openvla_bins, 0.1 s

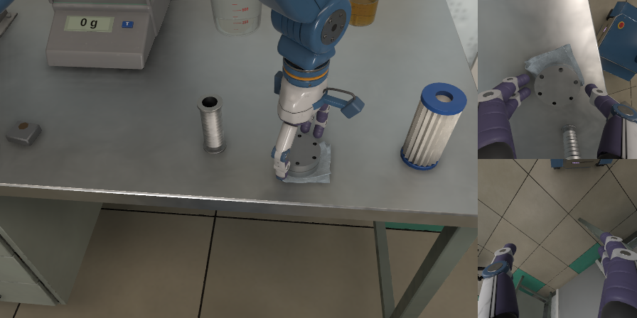R 456 211 419, 3 64 77, -63 -58 52, 126, tips 0 -75 146, 12 74 147, -12 74 147. L 92 -17 704, 4 65 76, -52 66 -54, 86, tips 0 53 145, 12 -51 147, -12 -51 147. Camera 565, -4 -64 -77

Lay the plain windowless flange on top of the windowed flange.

128 128 128 128 128 128 255 128 128 128 128 128 128 128 128 128 128 128 128 128 128 128 176 128 127 128 128 128 128 128 128 128
